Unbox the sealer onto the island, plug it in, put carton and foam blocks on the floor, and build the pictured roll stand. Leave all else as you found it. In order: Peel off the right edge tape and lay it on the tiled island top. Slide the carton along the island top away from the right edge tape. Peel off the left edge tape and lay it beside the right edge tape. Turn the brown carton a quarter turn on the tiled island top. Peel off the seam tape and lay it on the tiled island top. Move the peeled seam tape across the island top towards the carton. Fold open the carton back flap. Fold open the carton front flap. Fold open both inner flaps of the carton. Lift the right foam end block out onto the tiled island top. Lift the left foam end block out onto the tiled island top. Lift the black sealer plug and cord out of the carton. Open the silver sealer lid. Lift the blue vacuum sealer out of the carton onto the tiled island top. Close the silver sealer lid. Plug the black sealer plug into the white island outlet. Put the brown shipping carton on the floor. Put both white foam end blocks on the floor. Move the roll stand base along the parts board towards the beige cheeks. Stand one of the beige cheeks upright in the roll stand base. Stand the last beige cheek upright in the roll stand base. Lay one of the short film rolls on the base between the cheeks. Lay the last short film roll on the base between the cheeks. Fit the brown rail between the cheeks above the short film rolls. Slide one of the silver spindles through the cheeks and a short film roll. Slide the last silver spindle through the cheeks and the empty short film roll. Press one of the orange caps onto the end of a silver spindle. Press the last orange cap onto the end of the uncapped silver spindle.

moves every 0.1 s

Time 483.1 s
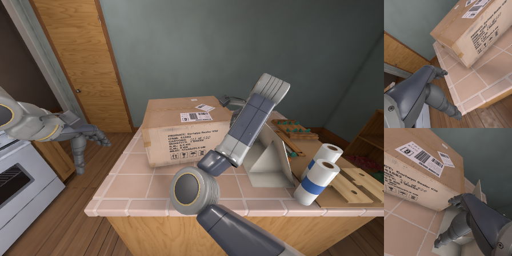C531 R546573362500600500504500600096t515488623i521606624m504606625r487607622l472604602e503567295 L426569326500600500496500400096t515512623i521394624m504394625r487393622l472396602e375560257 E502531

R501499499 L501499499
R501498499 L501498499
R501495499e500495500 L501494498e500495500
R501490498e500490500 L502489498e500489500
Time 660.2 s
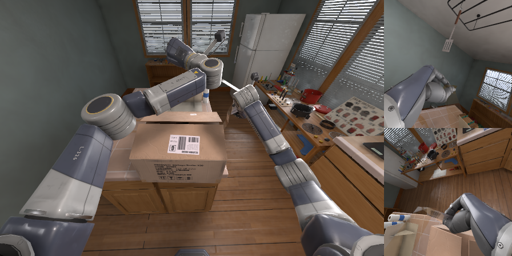C541 R559591399472549582587549500000t513537624i520545623m505548624r487549621l472550609e584595302 L487526403488522597584554498000t522454622i517446624m507455562r490456556l478458551e449548316 E500541

Ri498484490m500491494r503487492e522475500
Rt511550466m503494497r504486492e515480500 Lt495462473i512549455
Rr502489493
R502501498t511550465i498484491m501492496
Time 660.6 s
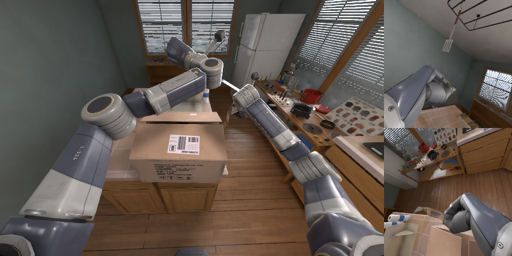C541 R559591399472549583587549500000t513537624i521545623m504548624r489549621l472550609e590587301 L487526403488522597584554498000t522454622i517446624m507455562r490456556l478458551e449548316 E500541

Rm500490494r501490493l500496499
Ri498484491m501491495
Rr500491494
Rm498489493r499493495l501495498 B502501500
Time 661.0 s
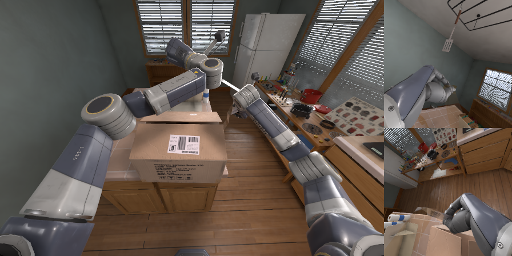C541 R559591398472549582587549500000t514537624i521546623m508548624r490550620l472550610e590588301 L487526403488522597584554498000t522454622i517446624m507455562r490456556l478458551e449548316 E500541

Rm497488493 B507503500
Rt511550465r501491495l502495498 B516506499
Rm499489494r501492495 B525509499
Rt512550465m499490494 L494503505 B533513499
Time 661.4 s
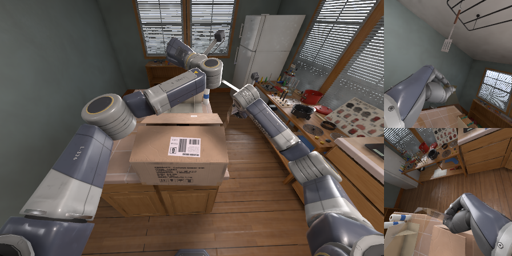C541 R559590400472549583587549500000t513537624i521546623m505548624r488550619l472550610e589588304 L486526403488521597584555499000t522454622i517446624m507455562r490456556l478458551e448549319 E500541

Ri498485491m500491495 B539515499
Rr500493496l502494498 B543516498
Rm499490494 B545517498
Ri498486492m502493496 B545517499
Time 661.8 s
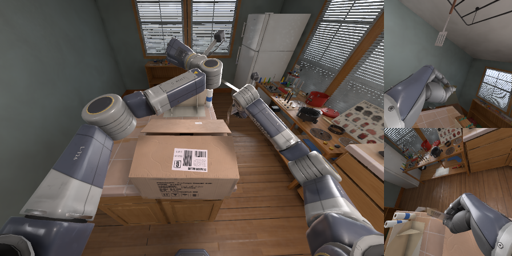C541 R559591399472550582587549500000t513537624i521546623m504549624r488550619l472550610e590587301 L486527403488522597584554498000t522454622i517446624m507455562r490456556l478458551e449549316 E500541

Rm501491495 B542516499
Ri498485492m499489493 B538514498
Rm500490494r502493496l502494497 B533513498
B527510499
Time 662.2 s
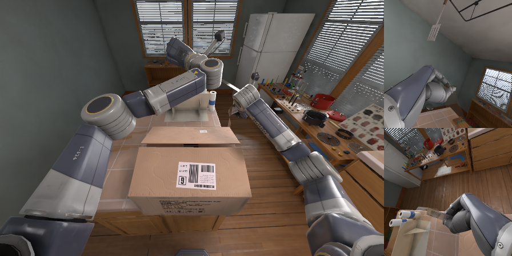C541 R559591398472550582587549500000t513537624i521546623m504548624r487550619l472550610e590587302 L487527402488522597584554498000t522454622i517446624m507455562r490456556l478458551e448548317 E500541

Rt513550464m501493496r501494497 B519507500
Rm503494497r501495497 B510504500
B502503499
Rm502492496 B498509496
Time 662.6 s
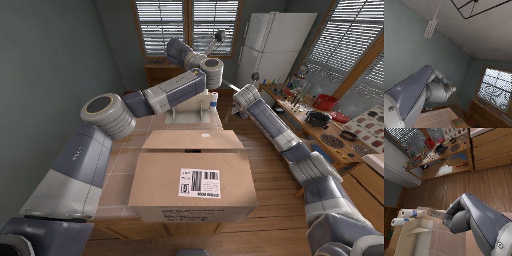C541 R559591397472550582587549500000t514538624i520546623m504549624r488550619l473550610e591588299 L487527402488522597584554498000t522454622i517446624m507455562r490456556l478458551e449548314 E500541

Rm501490494r500495498 B497519492
Rm500489494r500496498 B496529487
Rm499488493r500495498 B496538484
Rm498487492 B495546481
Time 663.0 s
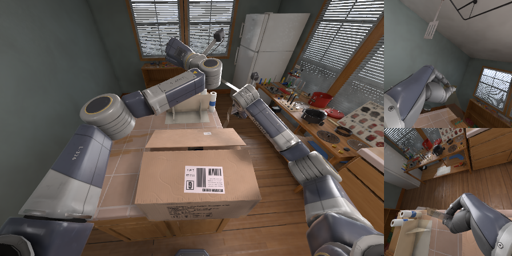C541 R558591398472549582587549501000t514538624i521546623m507548624r488551619l473550610e586587301 L486526402488522597584555498000t522454622i517446624m507455562r490456556l478458551e444548317 E500541

Rm499489493 B495552479
Rm500491495r501494497 B494557476
B493561474
Rm501492496 B493563473
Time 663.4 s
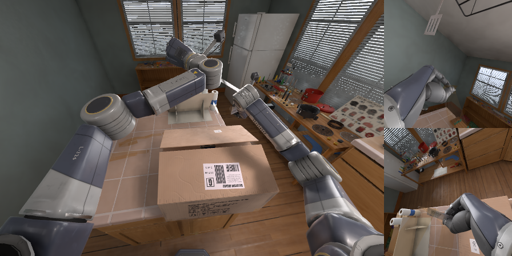C541 R559591398472549582587549500000t514537624i520546623m502549625r488550619l473550609e590587301 L486527402488522597584554498000t522454622i517446624m507455562r490456556l478458551e448548316 E500541

Ri499486492m503493497 B493564473
B493564473
Rm502492496r501495498 L495501501500499500500 B493561474
Ri499485492m501490494l501494497 L496500500 B494557476
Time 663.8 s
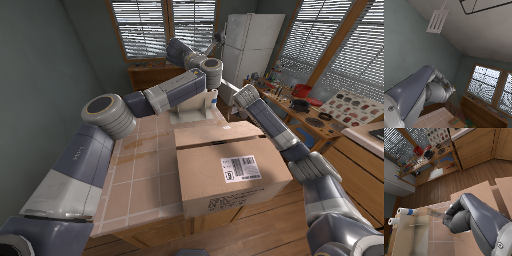C541 R559591399472549582587549500000t514538624i520546623m504549625r488550619l473550609e588588301 L486526403488522597584554498000t522454622i517446624m507455562r490456556l478458551e447549317 E500541

B495552478
B495545481
Ri499486492 B496537484
B496529488
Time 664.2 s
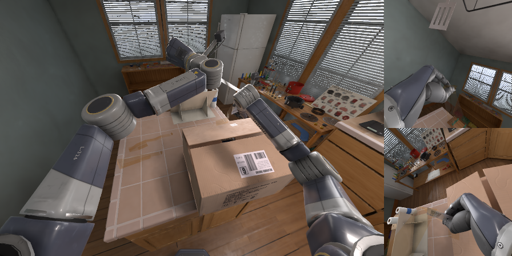C541 R559591399472550582588548500000t514538624i520546623m504549625r489550620l473550609e592588302 L487526403488522597584554498000t522454622i517446624m507455562r490456556l478458551e450549316 E500541

Rr500496498 B497519491
B499509496
hold
hold
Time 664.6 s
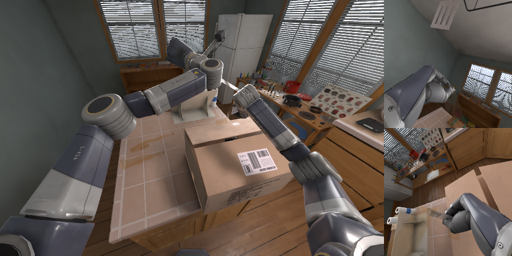C541 R559591399472549582587548500000t514538624i520546623m504549625r488551620l473550609e592588302 L487526403488522597584554498000t522454622i517446624m507455562r490456556l478458551e450549317 E500541

hold
hold
hold
hold
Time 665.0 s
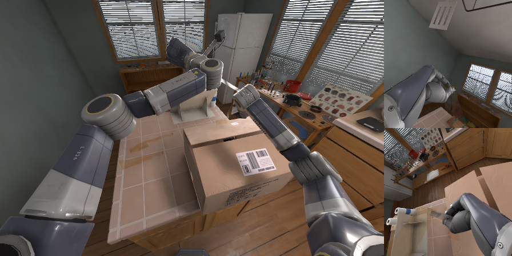C541 R559591398472549582587549500000t514538624i520546623m504549625r488551620l473550609e590588301 L487526403488522597584554498000t522454622i517446624m507455562r490456556l478458551e448548316 E500541

hold
Rt513550463l500494498
hold
R500499499500500500500 L500499498500500500500
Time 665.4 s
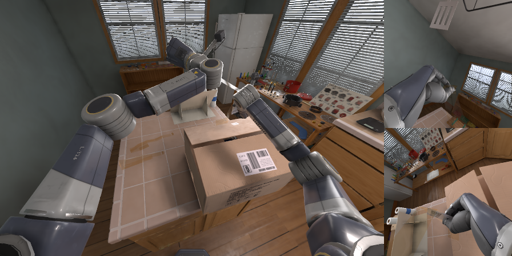C541 R559591398472550582587549500000t514538624i520546623m504549625r488551620l473550609e590588301 L487526403488522597584554498000t522454622i517446624m507455562r490456556l478458551e449548316 E500541

L499499498
hold
Rt513549465i499484492m501489494r500497499l499494498
hold
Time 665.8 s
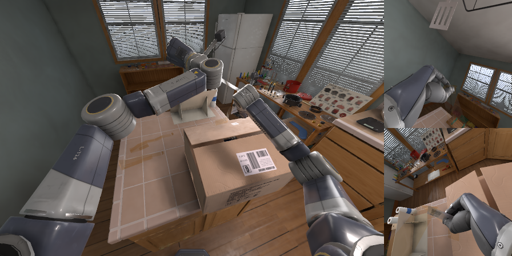C541 R559590399472549582588548502000t515538623i520547624m504549625r488551620l473549609e590587301 L487526403488521597584554498000t522454622i516446624m507455562r490456556l478458551e449548316 E500541

hold
R501501498
hold
hold
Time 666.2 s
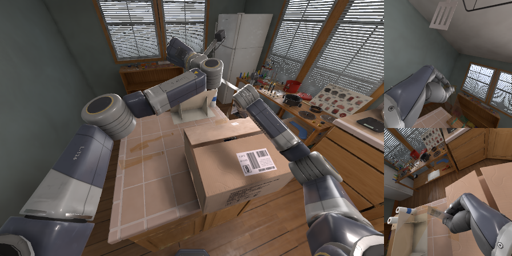C541 R558590398472549582588548502000t515538623i521547624m504549625r488551620l473549609e590587301 L487526403488521597584554498000t522454622i516446624m507455562r490456556l478458551e449548316 E500541

hold
hold
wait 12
R490502499499500501500 L489500497500498500500
R478504500499499501500 L479500495500497501500
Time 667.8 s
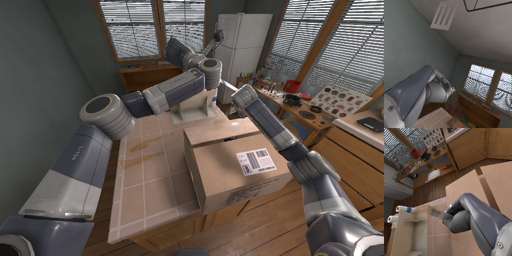C541 R555591399471550582588548502000t515539623i521547624m504549625r488551620l473549609e589588302 L484526402487521597584554499000t522454622i516446624m507455562r490456556l478458551e447549316 E500541

R466507501500498501500 L468500495500496501500
R458508501500497501500e480499511 L462500494500495500500
R454508501499497502500e477497512 L460500493500495500500
R454508501499497502500i498484491m502489493r500498500l498495498e474498512 L460499493499495501500
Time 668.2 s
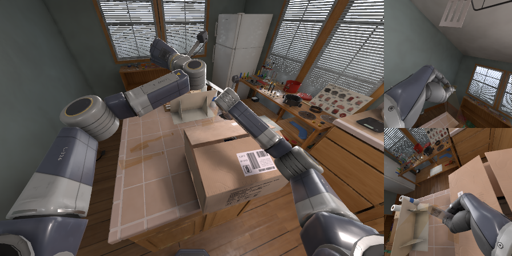C541 R537594400466549580587548507000t515539623i521548624m503549625r488550620l473549609e582588306 L469527400481521596583555504000t521454622i516446624m507455562r490456556l478458551e437549315 E500541

R454509501499496501500e473499511 L461499493499494501500
R455508501499496501500m503490494e472497511 L462499493500494501500e476499494
R456508501499496501500e471497510 L463499493500495501500e476499494
R455508501500496501500t512548465i498482490r501497499l498496498e470497508 L463499493500495501500e477500493
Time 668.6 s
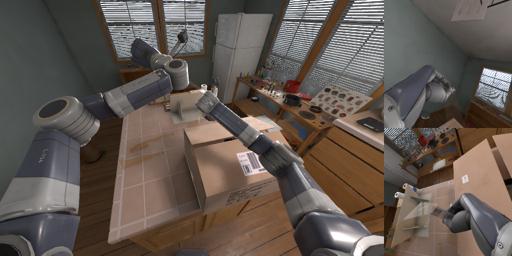C541 R520597401461550577587548512000t515539623i521548624m503549625r488550620l473548609e570586311 L455526398474522594582556510000t521454622i516446624m507455562r490456556l478458551e425549313 E500541

R455508501500496501500e469496507 L463500493500495501500e478501492
R455508501499496501500m502488493e468495506 L463500493500495501500e479501492
R455508501499496501500e466494505 L463499493500495501500e480502491
R455508501499496501500e465494503 L464499493500495501500e481502491
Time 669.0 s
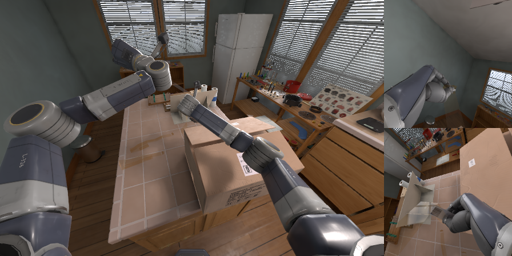C541 R497601402455550574585548519000t516540623i522549624m503549625r488550620l473548608e557584314 L436527395466521592580557516000t521454622i516446624m507455562r490456556l478458551e415549309 E500541

R455508501500496502500e464493502 L464499493500495501500e482501490
R456508501500496502500 L464499493500494501500e483501490
R456508501499496501500 L465499493500495501500e484501490
R458508501499496501500 L467499494500495501500e485501490
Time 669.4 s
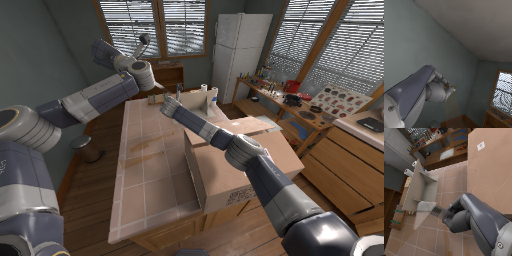C541 R477604403450550571584549525000t516540623i522549624m503549625r488550620l473548608e541581314 L419527393459521589578558522000t521454622i516446624m507455562r490456556l478458551e406549303 E500541

R465506500500497501500 L472499494500496501500
R475505500500498501500t508539477i498486493m502491495r500498499l499497499 L480499495500497500500
R488503499499499501500t503514495i499495498m501497499r500499500l499499500 L491498496500498500500
Rt500499500i501501500m499501500r500501500l500501500
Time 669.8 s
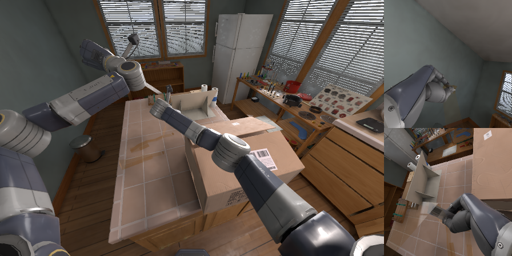C541 R467607404448550569583549527000t516538624i521549624m504550625r488550621l473549608e530578312 L412527392456521587577559525000t521453622i516445624m507455562r490456556l478458551e402550300 E500541

Rt500498500i501502500m498502500r500502500l499502500 Lt495465477i512550457
Rt500498499i501504500m499503500r500504500l500503500 Lt492472483i510546464m500500499r500500499l500500499
Rt501498499i500505500m500504500r500505500l500503500 Lt490479489i508542472m500499498r499499498l500499498
Rt500489500i500514501m500514500r500513501l499516500 Lt490486493i507536479
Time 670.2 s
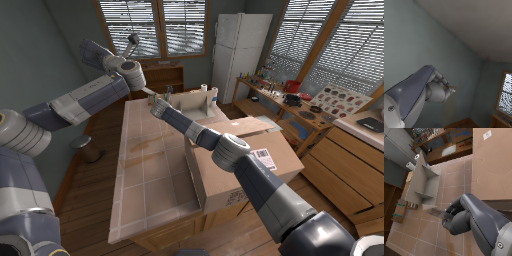C541 R467607404448550569583550526004t516534623i522554624m503554625r488555620l473553608e529578312 L412527392456521587577559525000t518455623i517446624m507454561r490456555l478457549e401550300 E500541

Rt500482501i500521501m501516500r500519501l498524501 Lt492487494i506532483l500499500
Rt499478501i500525501m501525501r500521501l499525501 Lt493483492i506529484m500501501r500500501l500501501
Ri499517500 Lt496477490i505525486
Rt500493500m500511500r500510500l501509500 Lt507473488i504518489r500501501l501501501
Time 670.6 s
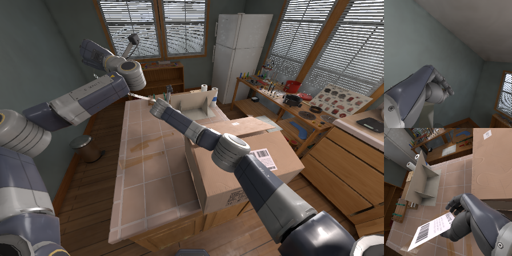C541 R467607404448550569582550526053t515512624i521580625m504580626r488578622l472580610e530578312 L412527392456521587577559525000t507449619i521469614m507455561r490456555l477458550e402550300 E500541

Lt513478490i501506496m500500501
Lt510487493i500501500
Lt510484491i501506496
Lt511479487i503512491
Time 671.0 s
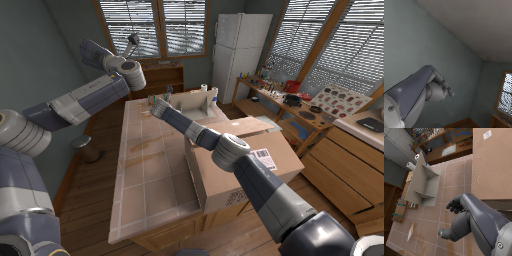C541 R467607404448550569582550526055t515511624i521581625m504582625r488582622l473584610e530578312 L412527392456521587577559525000t510443616i521469614m507454562r490457556l478458550e402550300 E500541

Lt511476484i504516486
Lt505521509i495477512m500502504r500501502l501501502
Lt505519510i496478513m499503513r500503510l501503509
hold
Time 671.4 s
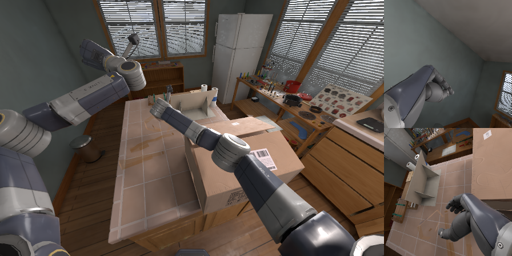C541 R467607404448550569582550526055t515511624i521581625m504582625r488582622l473584610e530578312 L412527392456521587577559525000t509449620i519461621m506457570r490460562l479461556e402550300 E500541

Lt505510504m500500507
Li499489504
hold
Lt506507503i500492503
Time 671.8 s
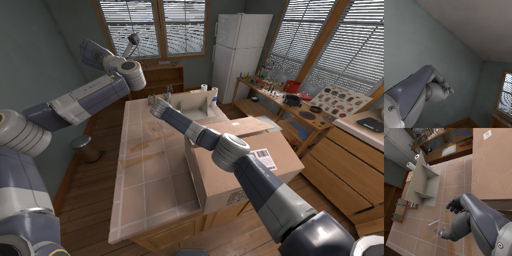C541 R467607404448550569582550526055t515511624i521581625m504582625r488582622l473584610e530578312 L412527392456521587577559525000t508452621i519458622m506456574r490460566l479461559e402550300 E500541

hold
hold
Lt505506502m500500499
Li500492503
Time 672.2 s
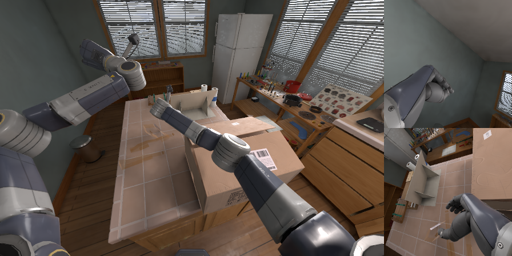C541 R467607404448550569582550526055t515511624i521581625m504582625r488582622l473584610e530578312 L412527392456521587577559525000t508452621i519458622m506456574r490460566l479461559e402550300 E500541

hold
Lt504505502i501493503r500500499l500499499
hold
Lm500500499
Lr500500499
Lt503505501i501494502
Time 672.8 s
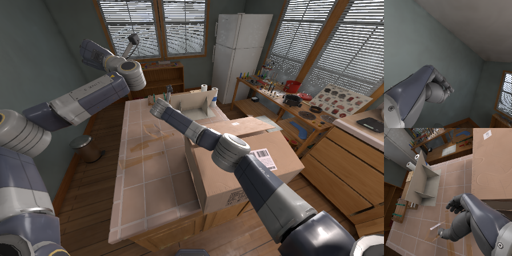C541 R467607404448550569582550526055t515511624i521581625m504582625r488582622l473584610e530578312 L412527392456521587577559525000t509453621i520457623m506456573r490460565l478460558e402550300 E500541

hold
R502499498t500499500i500502500m500502500r500502500l500502500 Lt503504501i502495502m500500499l501500499
R511497494500498497500t500498500i500503500r500503500l500503500 L503499498495506503500t502509502i501491503m500500499l501500500
R522495489499496494500m500502500 L505500497489513507500t502523503i500477505m500500501r500500501
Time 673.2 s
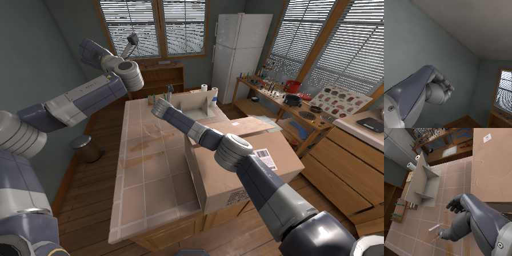C541 R470606402448552568584547528058t515510624i521584625m504584625r488584622l473587610e532579312 L412527392461525589576562517000t510460622i521449626m506456572r490460564l479460558e400549299 E500541

R533492484498493491500 L507502494487516510500t501533502i498466503m500500502r500500502l500500501
R542489480498491487500 L508504492486517510500t501527501i497470500m500500502l500500501
R547489478498490486500e547504504 L508506490486518509500t501516500i497483498e477508475
R548489478497489486500e547500501 L507508487486518509500t502506500i497494498m500500501e479509474
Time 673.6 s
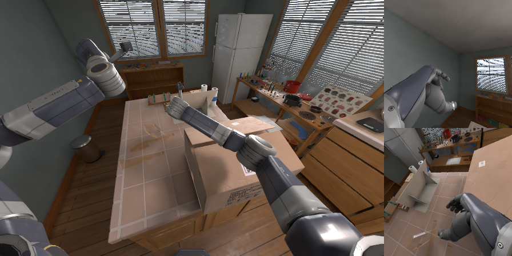C541 R488602394450563559587532538060t515510624i521584625m504584625r488585622l473587610e551582314 L416530389480540590566573483039t512490624i518416627m506456574r490460566l479460559e389550288 E500541

R547489479497489485500e544499498 L506512484486517510500e479505471
R546489479497490485500e542498496 L507514482486517510500t502500500e480510473
R547489478497490485500e541496493 L507517478486517509500i499500500e483510470
R547489478497489485500e541495491 L507519475486517509500e484501466
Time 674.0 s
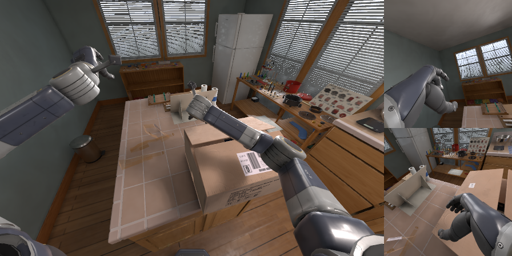C541 R506599386457575550585516550060t515510624i521584625m504584625r488585622l473587610e571582312 L418537382493555584549575455040t514491624i516415626m506456574r490460566l479460559e380553274 E500541

R547489478497489485500e540493489 L508522472486517510500e485495461
R547489478497490485500e539492486 L508525469486517510500e488492458
R547489478497490486500e538491484 L508528466486517509500t501500500i499500499e490490456
R546490478497490486500e538491481 L508530464486517509500e494488456
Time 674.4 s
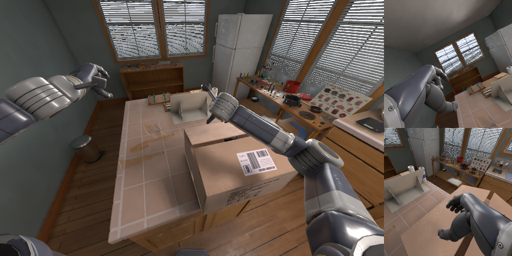C541 R527595376468586540578500563060t515510624i521584625m504584625r488585622l473587610e589579306 L422549369504571570523568430040t514491624i516416626m506456574r490460566l479460559e375550256 E500541

R546490478498490485500e537490478 L507531463486516509500e498487457
R546490478498490485500e536489475 L506532462487515508500e501489460
R546490478497490486500e534489472 L507532462488514507500e500505469
R545490478497490486500e532490470 L507532463489514507500e499514474
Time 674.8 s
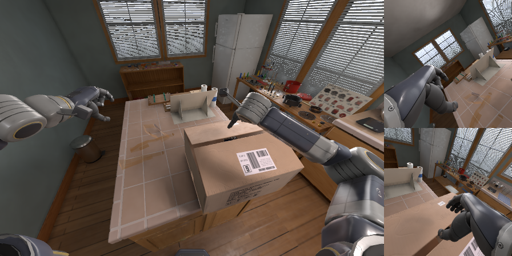C541 R551590365484593532564485576060t515510624i521584625m504584625r488585622l473587610e605574295 L425566350509585552494552415040t515491624i515416625m506456574r490460566l479460559e374548238 E500541

R545490479497490485500e529490468 L505528469490512506500
R545490479497490485500e530491463 L504521476492509505500
R545490478497490486500e526492461 L503512485495505503500
R544491478497490486500e523493459
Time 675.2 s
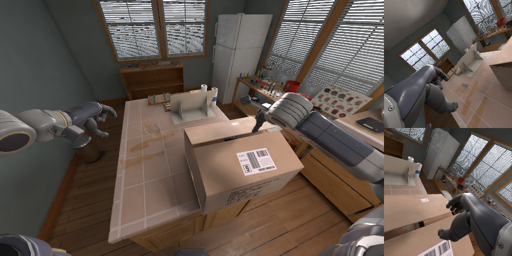C541 R571586356501596527547476585060t515510624i521584625m504584625r488585622l473587610e618570279 L426574341509590543482544412040t515491624i515416625m506456574r490460566l479460559e374551230 E500541

R537492482498491488500e518495463
R528494486499493491500e512496470
R516496491499496495500e506499483
hold
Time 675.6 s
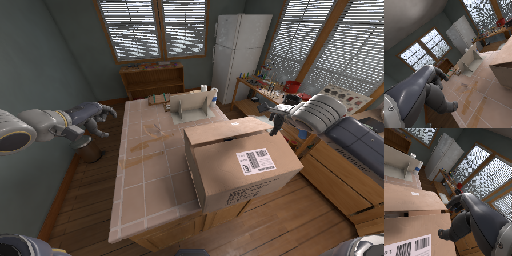C541 R582584351510596525536473589060t515510624i521584625m504584625r488585622l473587610e624569265 L426574341509590542482543412040t515491624i515416625m506456574r490460566l479460559e374551231 E500541

hold
hold
hold
hold
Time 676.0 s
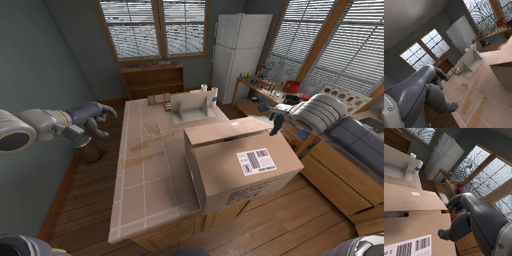C541 R582584351510596525536473589060t515510624i521584625m504584625r488585622l473587610e624569265 L426574341509590542482543412040t515491624i515416625m506456574r490460566l479460559e374551230 E500541

R501499498
R502500499
L500500498
hold
hold
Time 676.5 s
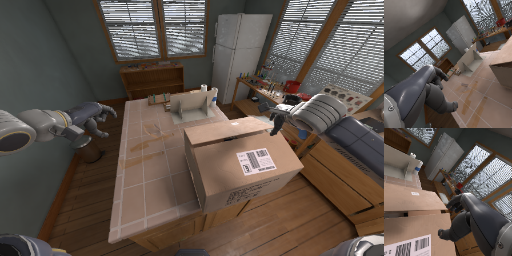C541 R582584351510596525536473589060t515510624i521584625m504584625r488585622l473587610e624569265 L426574341509590542482543412040t515491624i515416625m506456574r490460566l479460559e374551230 E500541

hold
B499503500
B496510499
B492519497
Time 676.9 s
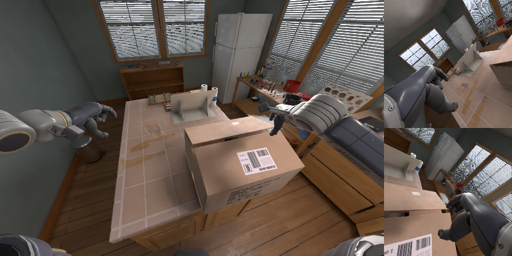C541 R582584351509596525536473589060t515510624i521584625m504584625r488585622l473587610e622569264 L426574341509590542482543412040t515491624i515416625m506456574r490460566l479460559e373551230 E500541

B488528496
B485535495
B482542494
R497498498 B480548493
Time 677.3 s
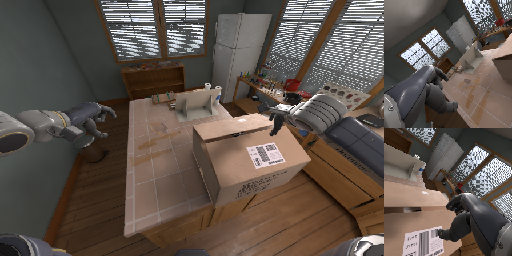C541 R581584350510596525536473589060t515510624i521584625m504584625r488585622l473587610e623569265 L425574340509590542482543412040t515491624i515416625m506456574r490460566l479460559e373551229 E500541

B478553493
B476556492
B475559491
B474561491
